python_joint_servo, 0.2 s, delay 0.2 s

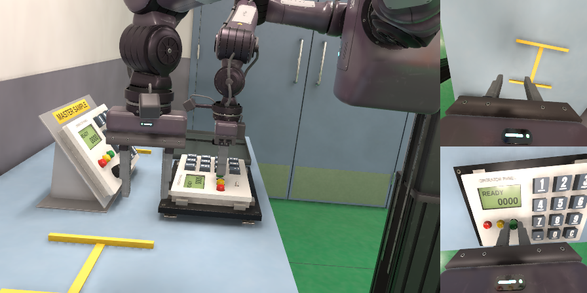R joints 96 1 -112 97 -68 3 -5, 376 57 86, 0 0 -100, 18 -98 0, 16. L joints 115 69 -125 103 -77 6 -133, 445 383 150, 0 0 -100, 97 26 0, 46. Torso joints 774. Base. Camera 263 893 378, 14 -95 -27, -98 -17 9
right.servo_j([1.669, 0.018, -1.947, 1.700, -1.184, 0.047, -0.081])
right.gripper.move(0.016)
left.servo_j([2.007, 1.204, -2.175, 1.798, -1.346, 0.102, -2.317])
left.gripper.move(0.046)
torso.move(0.774)
base.move(0.000, 0.000, 0.000)

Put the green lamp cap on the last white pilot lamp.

right.servo_j([1.661, 0.013, -1.953, 1.702, -1.184, 0.031, -0.065])
right.gripper.move(0.000)
